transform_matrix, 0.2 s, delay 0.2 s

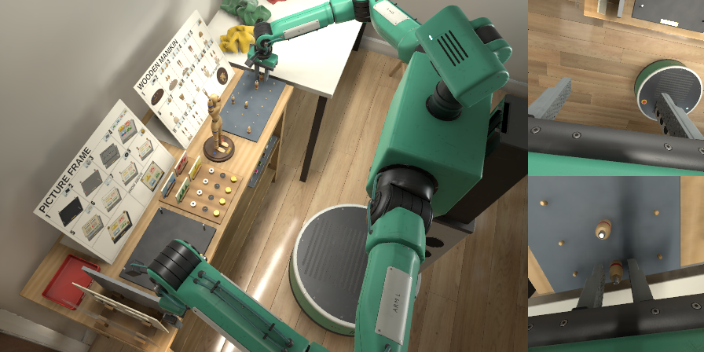R 633 -394 29, 1 0 -100, 100 -6 1, 29. L 436 564 366, 0 0 -100, 0 -100 0, 110. Base. Camera 245 717 1252, 15 -48 -86, -93 -36 4
right matrix: 0.058 0.998 0.006 0.633 0.998 -0.058 0.000 -0.394 0.000 0.006 -1.000 0.029; gripper: 0.029
left matrix: 1.000 0.000 -0.002 0.436 0.000 -1.000 -0.002 0.564 -0.002 0.002 -1.000 0.366; gripper: 0.110
base: 0.000 0.000 0.000

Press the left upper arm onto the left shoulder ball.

right matrix: 0.058 0.998 0.010 0.633 0.998 -0.058 0.005 -0.395 0.006 0.010 -1.000 0.028; gripper: 0.000
left matrix: 1.000 0.000 -0.001 0.436 0.000 -1.000 -0.001 0.563 -0.001 0.001 -1.000 0.366
